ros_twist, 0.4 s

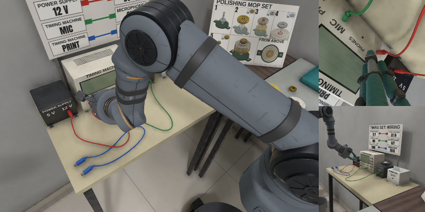R 657 282 79, 82 1 -58, -58 0 -82, 22. Camera 138 429 633, 50 -44 -75, -59 -80 7

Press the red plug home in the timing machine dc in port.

twist: {linear: {x: 0.019, y: 0.027, z: -0.038}, angular: {x: 0.00, y: -0.01, z: -0.01}}
gripper: {position: 0.022}
